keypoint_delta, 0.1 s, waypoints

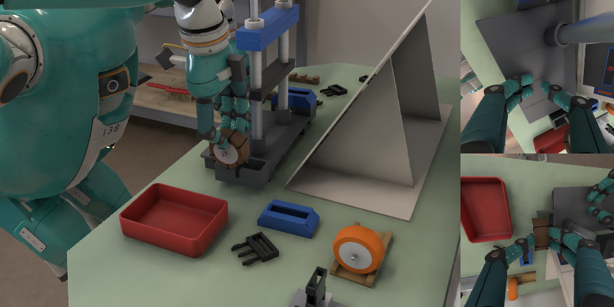R -25 325 608, 9 98 18, 43 -20 88, 18, tips 0 -10 144, 12 25 147, -12 25 146. L 7 387 769, 22 95 -21, 67 -31 -67, 11, tips 0 15 145, 12 -14 147, -12 -13 147. Camera 1257, -3 51 86, 100 5 0

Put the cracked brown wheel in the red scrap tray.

R461504458508496518495501492t500516492i500483495m500486496 L500506500507498495495503507t500500499i500495501m500489504
